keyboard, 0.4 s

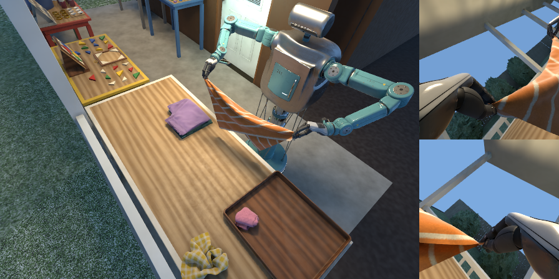R 4 780 1138, -37 68 -64, -33 -74 -59, 0, tips 15 49 123, 23 52 126, 5 44 122. L 450 796 694, -72 68 -11, 67 73 10, 0, tips 12 -38 125, 21 -48 125, 8 -50 127. Base. Camera 1970, 3 77 64, 100 -4 0

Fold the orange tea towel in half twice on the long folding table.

R> d24 f8 w4 i1 l1 L> d53 f25 w39 l1
